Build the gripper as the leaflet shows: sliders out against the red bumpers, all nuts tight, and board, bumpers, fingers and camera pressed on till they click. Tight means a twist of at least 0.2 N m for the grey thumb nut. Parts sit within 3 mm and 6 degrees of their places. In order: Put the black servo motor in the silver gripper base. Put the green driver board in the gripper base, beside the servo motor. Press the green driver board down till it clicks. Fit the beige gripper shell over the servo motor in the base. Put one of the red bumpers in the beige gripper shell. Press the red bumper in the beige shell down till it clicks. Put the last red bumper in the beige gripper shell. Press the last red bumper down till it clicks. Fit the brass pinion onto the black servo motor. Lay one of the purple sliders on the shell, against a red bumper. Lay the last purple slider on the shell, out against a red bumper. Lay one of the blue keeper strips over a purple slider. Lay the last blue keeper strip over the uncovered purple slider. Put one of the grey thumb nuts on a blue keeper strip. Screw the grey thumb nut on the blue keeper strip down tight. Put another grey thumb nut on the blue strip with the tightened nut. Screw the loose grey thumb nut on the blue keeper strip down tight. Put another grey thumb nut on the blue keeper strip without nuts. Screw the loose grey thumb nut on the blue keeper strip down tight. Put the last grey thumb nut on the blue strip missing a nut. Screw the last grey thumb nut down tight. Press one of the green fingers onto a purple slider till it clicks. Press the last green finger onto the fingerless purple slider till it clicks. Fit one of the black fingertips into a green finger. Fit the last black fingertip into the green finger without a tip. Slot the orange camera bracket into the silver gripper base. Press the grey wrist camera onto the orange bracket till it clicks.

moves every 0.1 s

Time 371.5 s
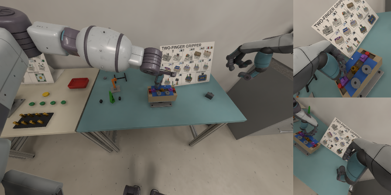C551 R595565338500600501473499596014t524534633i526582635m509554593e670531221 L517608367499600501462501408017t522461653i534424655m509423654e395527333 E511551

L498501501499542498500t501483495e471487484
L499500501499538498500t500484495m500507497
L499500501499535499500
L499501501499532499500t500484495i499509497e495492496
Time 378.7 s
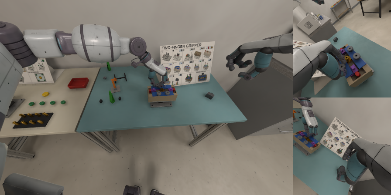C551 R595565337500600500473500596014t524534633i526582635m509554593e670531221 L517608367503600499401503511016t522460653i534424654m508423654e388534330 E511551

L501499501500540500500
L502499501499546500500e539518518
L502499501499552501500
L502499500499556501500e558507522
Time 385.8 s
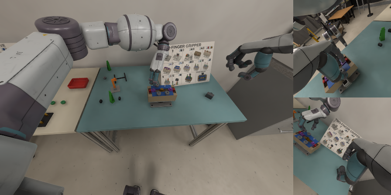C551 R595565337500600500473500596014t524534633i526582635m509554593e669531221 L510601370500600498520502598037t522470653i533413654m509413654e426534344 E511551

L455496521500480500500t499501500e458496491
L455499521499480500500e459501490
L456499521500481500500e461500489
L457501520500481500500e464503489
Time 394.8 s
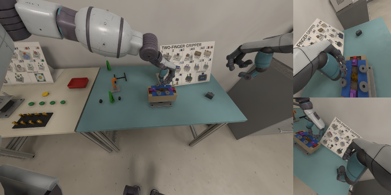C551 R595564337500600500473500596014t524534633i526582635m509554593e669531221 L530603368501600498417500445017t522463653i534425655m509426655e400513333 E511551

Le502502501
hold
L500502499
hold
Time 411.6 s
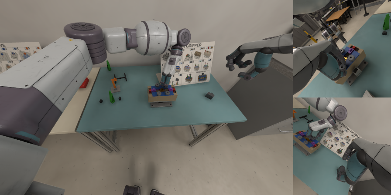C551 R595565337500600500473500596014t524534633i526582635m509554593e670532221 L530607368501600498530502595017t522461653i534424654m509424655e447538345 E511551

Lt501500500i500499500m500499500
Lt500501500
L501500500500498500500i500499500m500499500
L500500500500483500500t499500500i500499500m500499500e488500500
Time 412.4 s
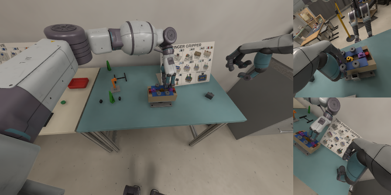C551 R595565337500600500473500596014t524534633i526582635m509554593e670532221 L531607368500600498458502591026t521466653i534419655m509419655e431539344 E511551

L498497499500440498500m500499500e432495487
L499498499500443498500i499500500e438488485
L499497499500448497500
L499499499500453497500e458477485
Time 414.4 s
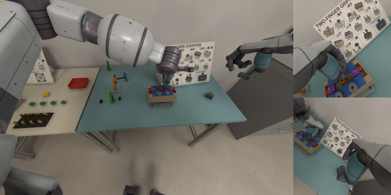C551 R595565337500600500473500596014t524534633i526582635m509554593e670532222 L530607368503600501503501400027t521466653i534418655m509418655e418513339 E511551

L502502500500441502500e564510513
L501502499500443503500e560513510
L500501499500461503500
L500500499500483503500
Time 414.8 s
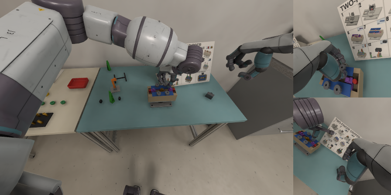C551 R595565337500600500473500596014t524534633i526582635m509554593e669532221 L530607367501600501563500422027t521466653i534418655m509418655e438518343 E511551

hold
hold
hold
Lt500497500i500503500m500504500
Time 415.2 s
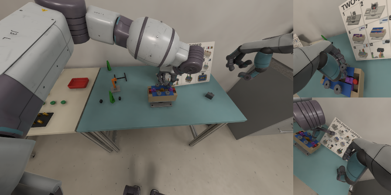C551 R595565337500600500473500596014t524534633i526582635m509554593e670532221 L530607367499600501564501423027t521466653i534418655m509418655e440518344 E511551

L501500501500501500500t500496500i500505500m500506500
Lt500496500i500505500
L500500500500505500500t500496500i500505500m500501499
L499500500500523500500t500496499i500502499m500503498e481491497
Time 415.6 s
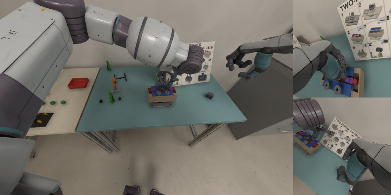C551 R595565337500600500473500596014t524534633i526582635m509554593e669532221 L531607368499600501559501419020t522463653i534423655m509422655e439518343 E511551

L499501500500543500500t501487496i499506498m499508497
L498500500500555499500t502482494i499507497m499510496e445487490
L498500499500559499500t502480494i499507498m499510496
L498499500500558499500t501479493i499508497m500511495e439495485
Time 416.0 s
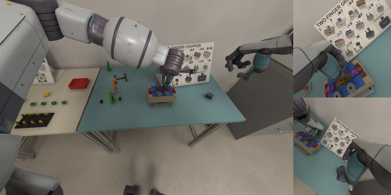C551 R595566338500600501473499596014t524534633i526582635m509554593e670532222 L531609368499600501488501401017t523461653i534425654m508424654e422515341 E511551

L498500500500555499500t501478492i498509497
L499499501500549498500t500479493e456498486
L499500501499542498500
Re500504502 L499500501499538498500e484484490
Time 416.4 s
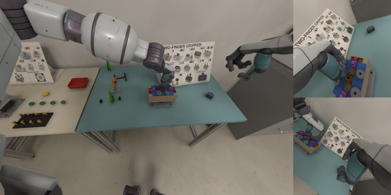C551 R595565337500600500473500596014t524534633i526582635m509554593e670532221 L530607367501600502430502429016t523461652i533425654m509424654e405512335 E511551

L499499501499533499500
L499500501499528499500
L500500502499525499500
L500500502499523499500e497508501
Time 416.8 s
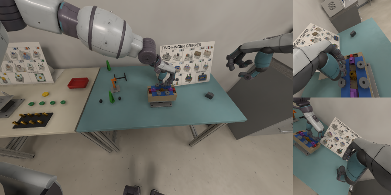C551 R595564337500600500473500596014t524534633i526582635m509554593e669532221 L530607368502600501408503461016t523461652i533425654m509424654e403506333 E511551

L501500502499523499500e491530504
L501500502499525500500e485549505
L501500501499528500500e488563506
L501499501500530500500e494564505
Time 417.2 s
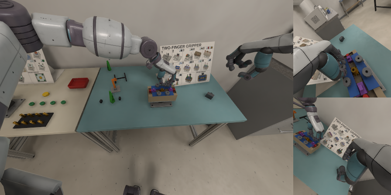C551 R595565337500600501473500596014t524534633i526582635m509554593e670532221 L530607368502600500400502496016t523461653i533425654m509424654e400522335 E511551

L501500501499531499500t499479493i499508497m499510496
L501500501499535499500
L501499502499542500500
L502500502500547500500e542520514
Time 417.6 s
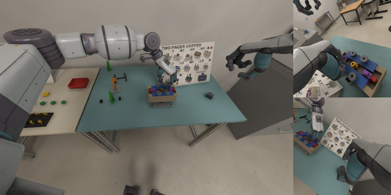C551 R595565338501600500473500596014t524534633i526582635m509554593e670532222 L530607369503600500411503546016t522461652i534425654m508424654e404540338 E511551

L502500502500553501500
L503499501500557501500e563506516
L503500501499559501500e568501514
L503500500500560502500e567489510
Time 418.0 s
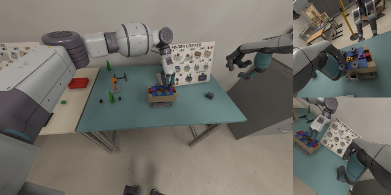C551 R595565337501600500473500596014t524534633i526582635m509554593e670532221 L530607368504600498470503595016t522460652i534425654m508424654e426544343 E511551

L503499500500560502500e564486506
L503499499500555502500e556482503
L503500499500534502500t498480493
L502499499501514502500
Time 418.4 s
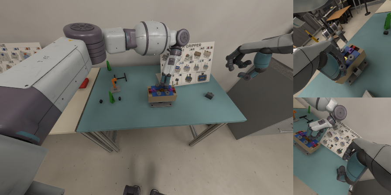C551 R595565338500600500473500596014t524534633i526582635m509554593e669532221 L530608369502600497530502595016t522460652i534424654m508424654e445539345 E511551

hold
hold
Lt499481494
L501500499500499501500t499491497i499504499m500505498
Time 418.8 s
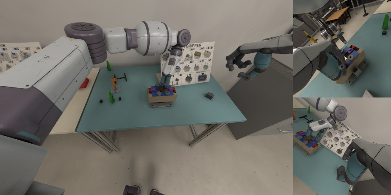C551 R595565338500600500473500596014t524534633i526582635m509554593e670532221 L530608368501600498531502595016t522460652i534425654m508424654e447538345 E511551

Lt500501500i500499500m500501500
L501500499500499500500m500499500
L501499499500495500500i500499500
L501499499500477500500t500500499i500499500m500499500e483500500
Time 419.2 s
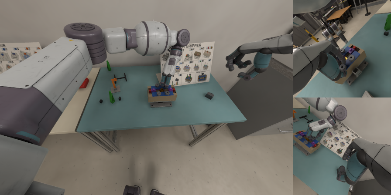C551 R595565338500600500473500596014t524534633i526582635m509554593e670532221 L530608368501600498525502597020t522463653i535423654m508422654e446539345 E511551

L501499499500457500500t500501500i500498500m500498500
L499498500500445499500e447502497
L497498500499441499500
L497497500500440498500e434496490
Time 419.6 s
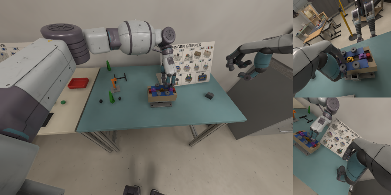C551 R595565337500600500473500596014t524534633i526582635m509554593e670532221 L530607368500600498452501588023t522464653i535421654m508420654e429539344 E511551

L498498499500441498500e434491486
L499497499500445497500
L499499499500449497500m500499500e452482485
L499499500500455497500
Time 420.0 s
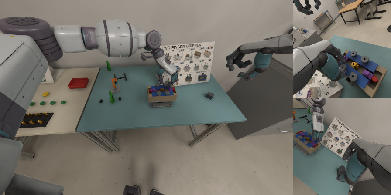C551 R595565337500600500473500596014t524534633i526582635m509554593e670532221 L530606369501600499405501531023t522464653i535421654m508420654e407533338 E511551

L500499499500463498500e476470489
L500501499500468498500
L500500500501470499500e493460492
L499500499501471499500
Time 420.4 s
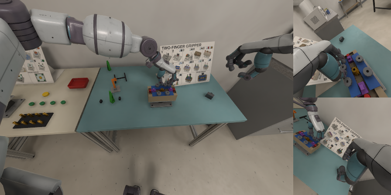C551 R595565337500600500473500596014t524534633i526582635m509554593e670531221 L530606368502600500401502487024t522464653i535421654m508419654e400520334 E511551

L500499498501474499500
L500499498500476500500e506472496
L500500499500476500500e500495499
Re500500500 L500500500501476500500t500501500i500499500e494515501
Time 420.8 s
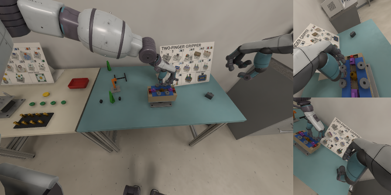C551 R595565338500600500473500596014t524534633i526582635m509554593e669532222 L530607368502600500411502454023t522464653i535421654m508419654e402510333 E511551

Re500503500 L500502500501472500500i499498500m501499500e491535504
L500500501501466500500e495543506
L501499501501460500500
L501500500501455500500i500499501
